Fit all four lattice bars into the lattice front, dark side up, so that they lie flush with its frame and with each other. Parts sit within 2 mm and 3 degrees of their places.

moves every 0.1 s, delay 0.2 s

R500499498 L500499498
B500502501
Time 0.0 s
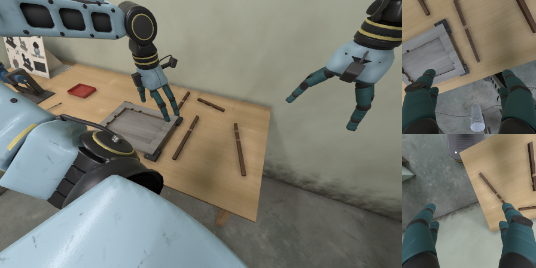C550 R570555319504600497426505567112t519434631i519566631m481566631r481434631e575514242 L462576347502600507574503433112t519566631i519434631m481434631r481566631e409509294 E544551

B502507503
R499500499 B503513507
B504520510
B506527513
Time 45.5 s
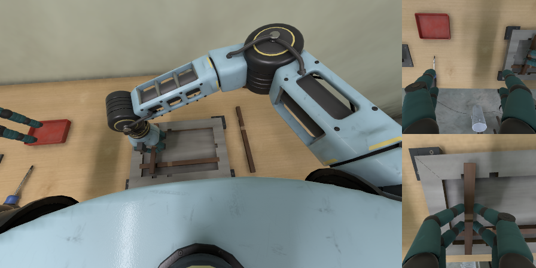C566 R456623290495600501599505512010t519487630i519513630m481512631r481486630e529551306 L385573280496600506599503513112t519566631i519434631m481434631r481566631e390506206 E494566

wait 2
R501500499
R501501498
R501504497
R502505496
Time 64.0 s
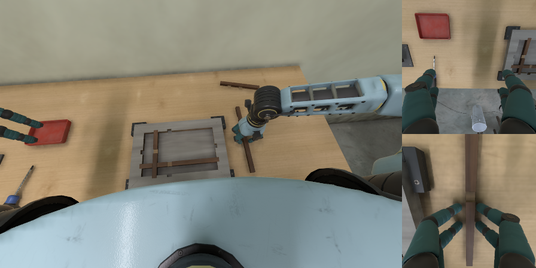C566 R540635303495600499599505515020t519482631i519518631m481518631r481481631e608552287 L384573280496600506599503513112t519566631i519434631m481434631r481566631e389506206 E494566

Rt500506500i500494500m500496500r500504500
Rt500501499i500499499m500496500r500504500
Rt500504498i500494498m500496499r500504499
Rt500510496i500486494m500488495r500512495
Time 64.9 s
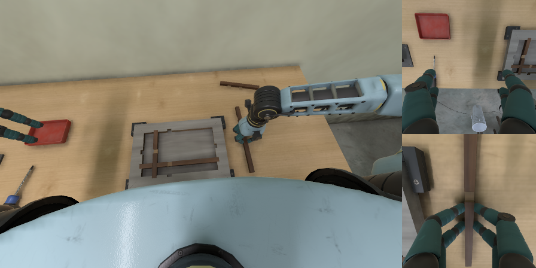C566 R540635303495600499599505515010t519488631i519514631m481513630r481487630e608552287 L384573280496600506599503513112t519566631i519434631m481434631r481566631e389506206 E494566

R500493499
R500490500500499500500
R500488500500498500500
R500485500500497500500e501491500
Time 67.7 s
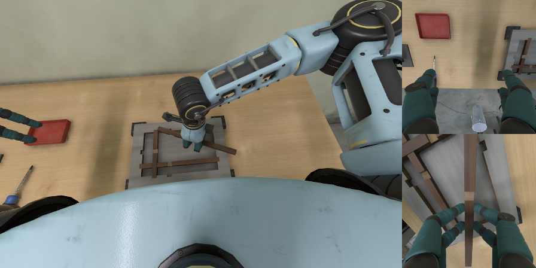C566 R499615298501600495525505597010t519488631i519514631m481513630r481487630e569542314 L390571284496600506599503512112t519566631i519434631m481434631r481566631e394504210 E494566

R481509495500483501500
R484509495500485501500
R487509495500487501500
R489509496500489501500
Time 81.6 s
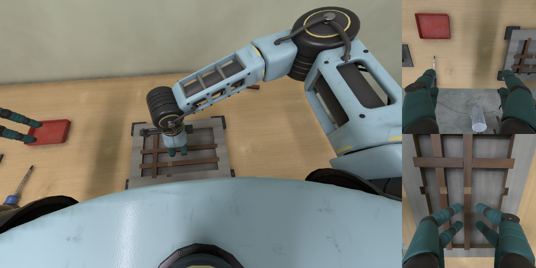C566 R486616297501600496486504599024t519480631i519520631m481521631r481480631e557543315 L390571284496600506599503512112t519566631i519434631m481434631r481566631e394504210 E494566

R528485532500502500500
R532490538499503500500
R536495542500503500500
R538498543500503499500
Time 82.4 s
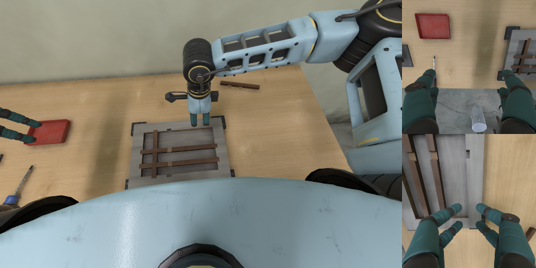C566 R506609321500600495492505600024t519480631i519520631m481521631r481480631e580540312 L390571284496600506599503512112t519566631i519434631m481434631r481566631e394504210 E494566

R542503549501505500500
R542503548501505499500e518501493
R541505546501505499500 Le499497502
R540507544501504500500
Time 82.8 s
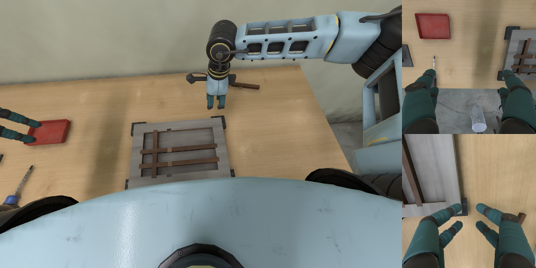C566 R519610337500600494497506600024t519480631i519520631m481521631r481480631e588541309 L390571284496600506599503512112t519566631i519434631m481434631r481566631e394504210 E494566

R537509542501504500500
R535509541501504500500
R532510538501504500500
R529511535501504500500
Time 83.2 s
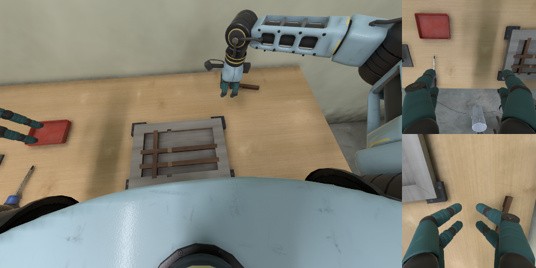C566 R526615347500600494501506600024t519480631i519520631m481521631r481480631e586545304 L385573280496600506599503513112t519566631i519434631m481434631r481566631e389506206 E494566

R527511532501504499500
R524512529501504499500
R522512526
R519512523501503500500
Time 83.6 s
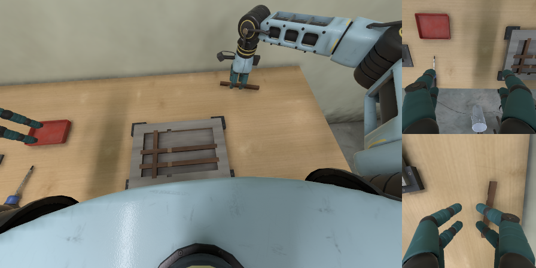C566 R536618360499600494505506600024t519480631i519520631m481521631r481480631e585548305 L385573280496600506599503513112t519566631i519434631m481434631r481566631e389506205 E494566

R516512519
R512512515501502500500
R508511510501502500500
R505510505
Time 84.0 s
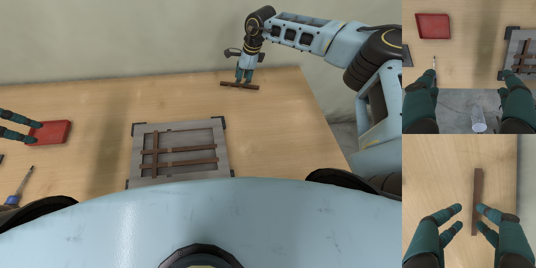C566 R543622368499600494509506599024t519480631i519520631m481521631r481480631e582551306 L385573280496600506599503513112t519566631i519434631m481434631r481566631e389506205 E494566

R503507502
R502505500
hold
R500501499
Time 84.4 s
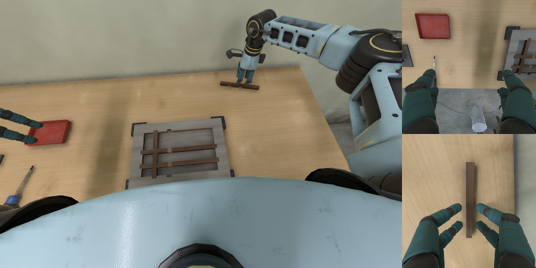C566 R545626371499600495511505599024t519480631i519520631m481521631r481480631e580553306 L385573280496600506599503513112t519566631i519434631m481434631r481566631e389506205 E494566

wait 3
R501500499
R501501499
R502504499
R502506499
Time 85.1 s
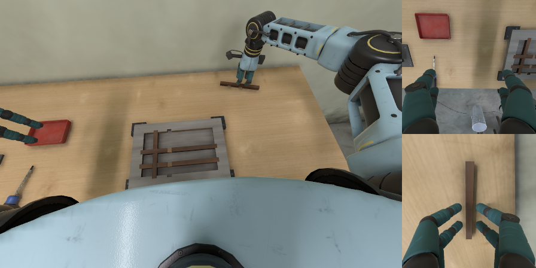C566 R545627371499600495511505599024t519480631i519520631m481521631r481480631e580553306 L385573280496600506599503513112t519566631i519434631m481434631r481566631e389506205 E494566

R502509499
R502511499
R503512498500500499500
R503512498
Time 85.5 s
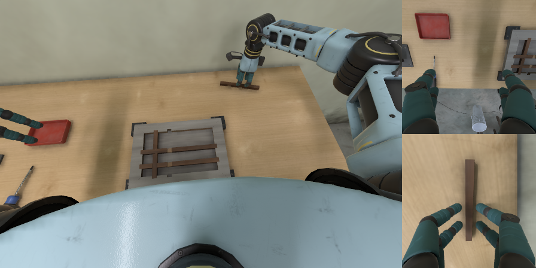C566 R545629371499600495511505599024t519480631i519520631m481521631r481480631e580555307 L385573280496600506599503513112t519566631i519434631m481434631r481566631e389506205 E494566

R502511498
R501510498e496502501
R501508499
R501505499
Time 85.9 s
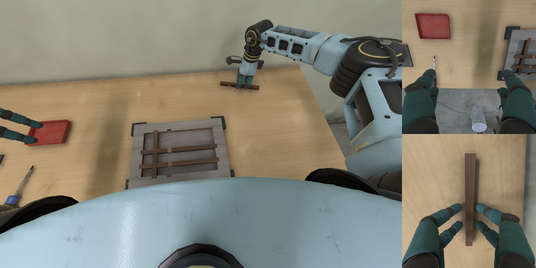C566 R546633371500600495511505599024t519480631i519520631m481521631r481480631e579556307 L385573280496600506599503513112t519566631i519434631m481434631r481566631e389506205 E494566

hold
R501501499
hold
hold
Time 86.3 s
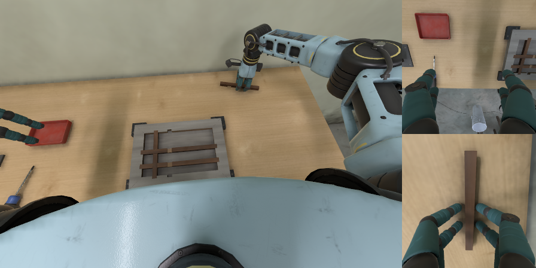C566 R546636371500600495511505599024t519480631i519520631m481521631r481480631e578557307 L385574280496600506599503513112t519566631i519434631m481434631r481566631e389506206 E494566

Rt500505500i500495500m500495500r500506500
hold
Rt500505500i500495500m500495500
Rt500505500i500495500m500495500r500506500
Rt500505500i500495500m500495500r500506500
Rt500501499i500498499m500499499r500502499
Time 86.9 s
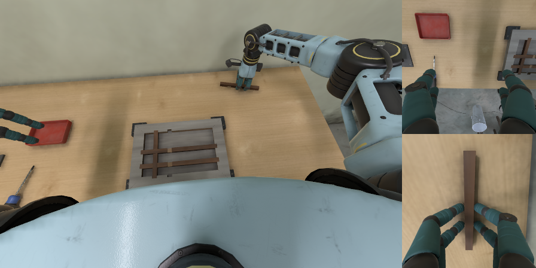C566 R546635371500600495511505599015t519485631i519516631m481516631r481484631e578557307 L385574280496600506599503513112t519566631i519434631m481434631r481566631e389506206 E494566

Rt500506497i500490496m500490496r500510496
Rt500511494i500481491m500482491r500518491
Rt500515494i500477489m500477489r500523489
R501500498t500514494
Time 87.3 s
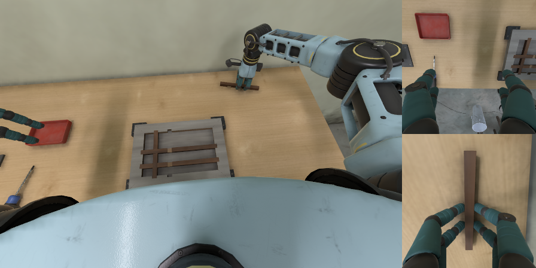C566 R546635371500600495511505599012t519487631i519515631m481515631r481486631e578557307 L385574280496600506599503513112t519566631i519434631m481434631r481566631e389506206 E494566

R501498498t500513494
R501495498500499500500
R501492499500498500500
R500487499500496500500
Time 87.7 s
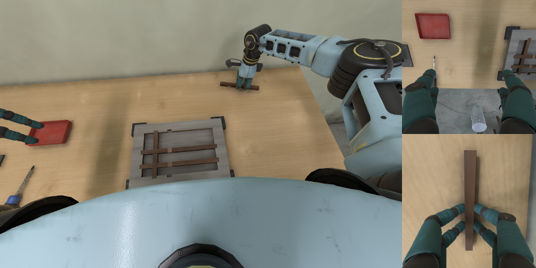C566 R546635370500600495511505599010t519488630i519514631m481514631r481487631e579557307 L385574280496600506599503513112t519566631i519434631m481434631r481566631e389506206 E494566

R500484498500495500500
R500480497500493500500
R499478496500491500500
R497474493500489500500
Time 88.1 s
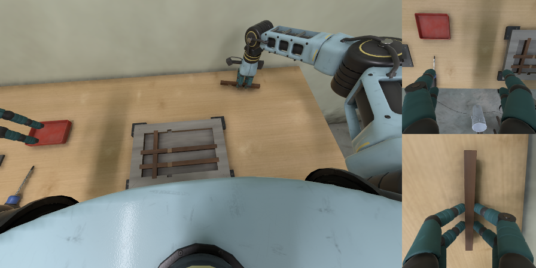C566 R546631370501600495506505600010t519488630i519514631m481514631r481487631e580554306 L384574280496600506599503513112t519566631i519434631m481434631r481566631e389506205 E494566

R494473490500487500500
R488475485500486500500
R482479480500485500500
R475483474500483500500
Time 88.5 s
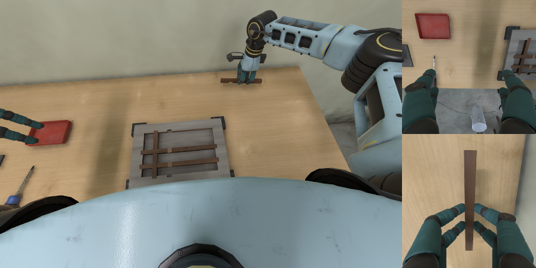C566 R545623368501600496493504600010t519488630i519514631m481514631r481487631e584550305 L385574280496600506599503513112t519566631i519434631m481434631r481566631e389506205 E494566

R470486471499482500500
R467489468499481500500
R465491466499480500500
R463494463500480500500
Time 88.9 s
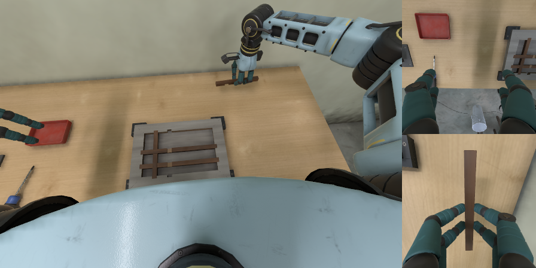C566 R537618362502600496476504597010t519488630i519514631m481514631r481487631e585548305 L384574280496600506599503513112t519566631i519434631m481434631r481566631e389506206 E494566

R461496461500479500500e491494504
R460497460500479500500 Le500503501
R458497459499478500500e483495507
R457498458499477500500
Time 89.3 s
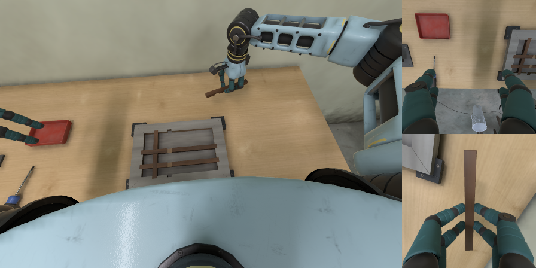C566 R523616349504600497451504587010t519488630i519514631m481514631r481487631e583546306 L385574280496600506599503513112t519566631i519434631m481434631r481566631e389506206 E494566

R457498457499477500500
R458501457500477500500
R458502457500477501500
R460503459500477501500
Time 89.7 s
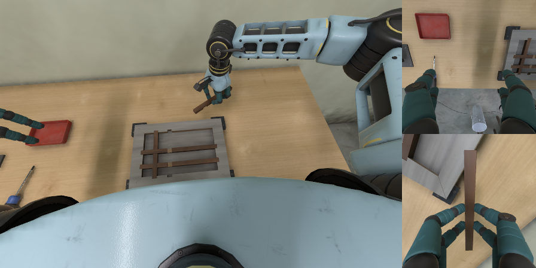C566 R510615337505600498433505574010t519488630i519514631m481514631r481487631e578545308 L384574280496600506599503513112t519566631i519434631m481434631r481566631e389506206 E494566

R462504460500478501500
R464503462500478500500
R465503463500478500500
R465503465500479500500
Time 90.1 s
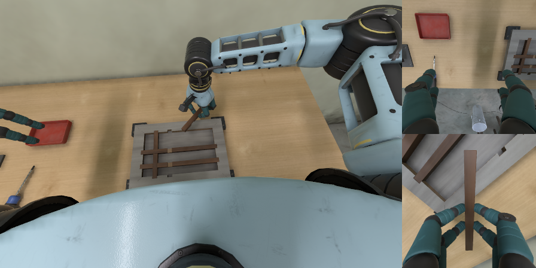C566 R495616324505600500416505553010t519488630i519514631m481514631r481487631e568546310 L385574280496600506599503513112t519566631i519434631m481434631r481566631e389506206 E494566

R466504466500480500500
R469506468499481500500
R472508469499481501500
R475509471500482501500
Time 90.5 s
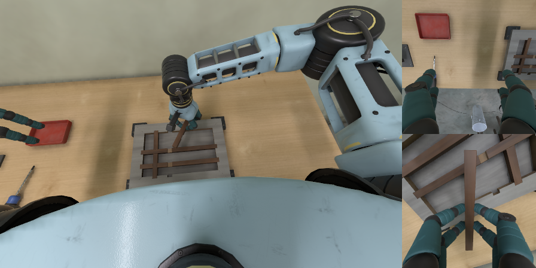C566 R483618312506600501405505531010t519488630i519514631m481514631r481487631e556547312 L385574280496600506599503513112t519566631i519434631m481434631r481566631e390506206 E494566

R478508473500483501500
R482508476500485500500
R485509479500486500500
R489509482500488500500
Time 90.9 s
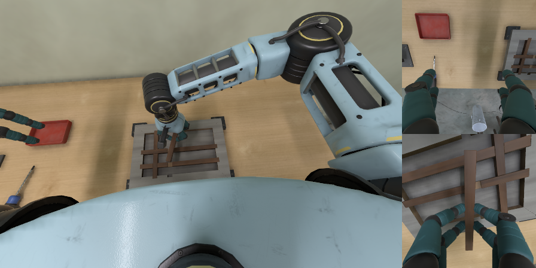C566 R473621303505600502401505510010t519488630i519514631m481514631r481487631e547549311 L385574280496600506599503513112t519566631i519434631m481434631r481566631e390506206 E494566

R492508485500489501500
R495507488500491501500t500512495i500477489m500478489
R498507491500492501500
R500505494
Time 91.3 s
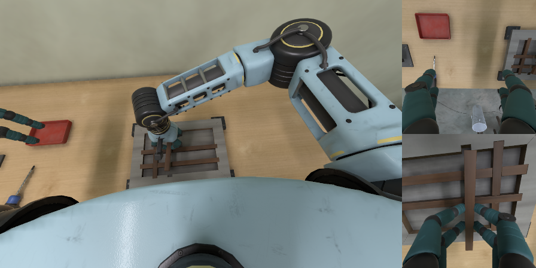C566 R468624296505600503400505493010t519488630i519514631m481514631r481487631e540551310 L385574280496600506599503513112t519566631i519434631m481434631r481566631e390506206 E494566

R501503496500496500500
hold
hold
hold
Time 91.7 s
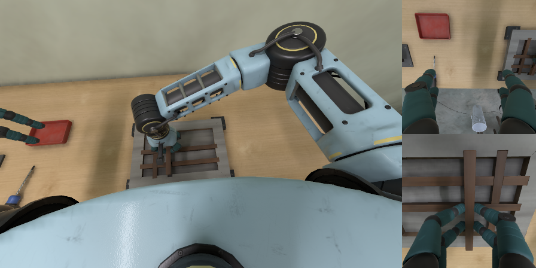C566 R467626294505600503401505488010t519488630i519514631m481514631r481487631e540552310 L385574280496600506599503513112t519566631i519434631m481434631r481566631e390506206 E494566

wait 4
R501500499
R501501499
R501502499
R501503499
R501503498501500500500
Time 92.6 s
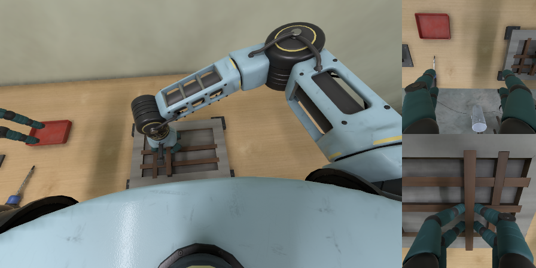C566 R467626294505600503401505487010t519488630i519514631m481514631r481487631e539552310 L385574280496600506599503513112t519566631i519434631m481434631r481566631e390506206 E494566

R501503497
hold
R501501498
hold
